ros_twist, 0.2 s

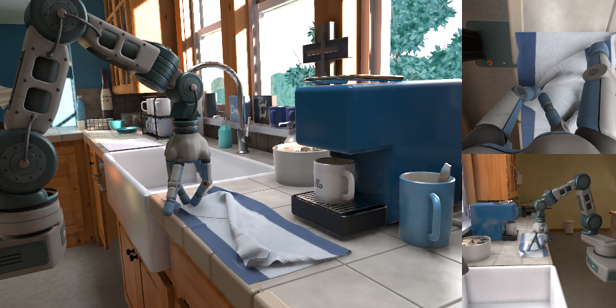R 456 -98 29, -1 2 -100, 73 -69 -2, 0, tips 0 -7 160, 116 0 145, 0 11 159, -114 0 147. Camera 174 -940 285, 42 89 -17, 90 -43 -5

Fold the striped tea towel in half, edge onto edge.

twist: {linear: {x: 0.006, y: 0.031, z: 0.091}, angular: {x: -0.05, y: -0.03, z: -0.24}}
gripper: {position: 0.000}
thumb: {thumb_x: 0.000, thumb_y: 0.000, thumb_z: 0.000}
index: {index_x: -0.015, index_y: 0.000, index_z: 0.010}
middle: {middle_x: 0.000, middle_y: 0.000, middle_z: 0.000}
ring: {ring_x: -0.003, ring_y: 0.000, ring_z: -0.007}
